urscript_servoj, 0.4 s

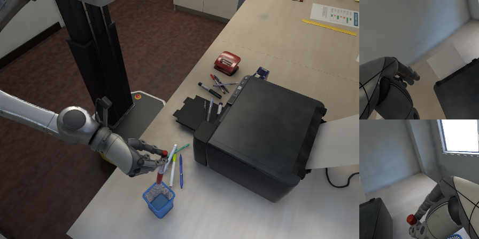R joints -9 73 -21 102 -15 -8 145, 582 -482 253, 52 61 -59, 80 -60 8, 3, tips 16 36 134, 17 63 136, 7 49 68, -11 47 60. L joints 103 37 -66 78 -108 87 -118, 674 -24 564, 0 0 -100, -100 0 0, 104, tips 9 10 133, 25 -112 135, 6 -113 135, -11 -113 131. Torso joints 830. Camera 777 -737 829, -29 54 -79, 88 48 0
servoj([-0.1570, 1.2678, -0.3634, 1.7811, -0.2591, -0.1365, 2.5386]) # right
rq_move(247) # right
set_thumb([0.016, 0.036, 0.134]) # right
set_index([0.017, 0.063, 0.136]) # right
set_middle([0.007, 0.049, 0.068]) # right
set_ring([-0.011, 0.047, 0.060]) # right
servoj([1.7971, 0.6511, -1.1557, 1.3645, -1.8833, 1.5266, -2.0577]) # left
rq_move(0) # left
set_thumb([0.009, 0.010, 0.133]) # left
set_index([0.025, -0.112, 0.135]) # left
set_middle([0.006, -0.113, 0.135]) # left
set_ring([-0.011, -0.113, 0.131]) # left
set_torso([0.830])

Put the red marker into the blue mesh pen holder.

servoj([-0.1274, 1.1713, -0.3104, 1.6427, -0.2369, -0.0841, 2.6275]) # right
rq_move(255) # right
set_thumb([0.018, 0.047, 0.131]) # right
set_index([0.019, 0.052, 0.132]) # right
set_ring([-0.011, 0.047, 0.061]) # right
servoj([1.7982, 0.6529, -1.1551, 1.3657, -1.8824, 1.5278, -2.0578]) # left
